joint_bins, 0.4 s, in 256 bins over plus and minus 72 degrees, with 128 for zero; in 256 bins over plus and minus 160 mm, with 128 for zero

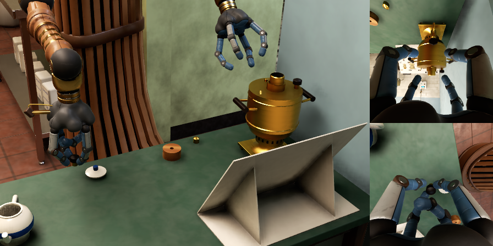R joints -46 -19 70 94 18 -87 -116, 387 -543 110, 0 0 -100, -3 100 0, 0, tips 0 -30 178, 20 -1 180, 0 -26 113, -22 0 181. L joints 4 -25 -12 121 13 -52 -69, 527 79 269, 66 -32 -68, -14 84 -53, 95, tips 0 57 179, 57 0 178, 0 -57 179, -57 0 179. Torso joints 623. Base. Camera 1418 -1290 908, -56 67 -48, 76 65 3

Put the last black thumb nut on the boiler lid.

124 130 122 137 126 120 131 0 128 128 128 128 128 128 128 128 128 128 128 128 128 128 128 128 128 128 128 124 128 128 128 128 128 128 128 128 128 128 128 128 128 128 128 128
